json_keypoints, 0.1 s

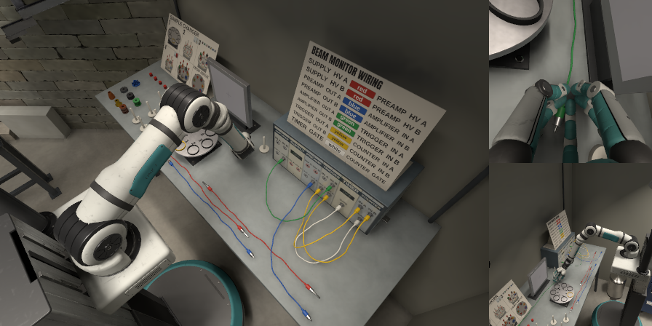R 671 256 25, 37 62 -69, 72 -66 -22, 14, tips 0 -15 146, 14 -4 147, 9 12 147, -9 12 147, -14 -4 147. Base. Camera 186 -435 1064, 34 46 -82, 74 -67 -7
{"arm": {"points": [627.0, 181.5, 108.1, 658.7, 267.6, 28.9, 683.0, 245.2, 21.5], "thumb": [0.0, -14.7, 146.5], "index": [13.8, -4.2, 146.9], "middle": [8.6, 12.2, 147.0], "ring": [-9.0, 12.2, 146.9], "little": [-14.0, -4.3, 146.8]}, "base": [0.0, 0.0, 0.000]}

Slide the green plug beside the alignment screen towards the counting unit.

{"arm": {"points": [618.3, 161.5, 107.8, 649.7, 247.5, 28.5, 674.0, 225.1, 21.0], "thumb": [0.0, -15.0, 147.0], "index": [13.8, -4.1, 146.9], "middle": [8.7, 12.2, 146.8], "ring": [-9.5, 12.2, 147.1], "little": [-15.4, -3.5, 147.3]}, "base": [-0.1, 0.0, 0.000]}
